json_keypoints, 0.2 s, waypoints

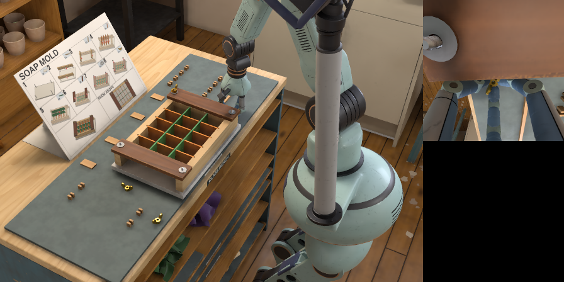R 326 -121 36, 1 1 -100, 84 -54 0, 11, tips 0 -14 147, 12 8 146, -10 6 146. Base. Camera -287 1176 1168, 35 -66 -66, -88 -48 1
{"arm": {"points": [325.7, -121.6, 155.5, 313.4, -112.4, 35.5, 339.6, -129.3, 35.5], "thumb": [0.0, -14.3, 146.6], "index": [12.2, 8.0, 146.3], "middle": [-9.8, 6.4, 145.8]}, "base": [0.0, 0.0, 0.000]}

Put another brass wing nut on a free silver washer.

{"arm": {"points": [325.4, -121.3, 171.5, 317.7, -115.0, 51.5, 334.5, -125.9, 51.5], "thumb": [0.0, -10.2, 144.7], "index": [9.6, 5.5, 144.7], "middle": [-8.3, 4.9, 144.4]}}
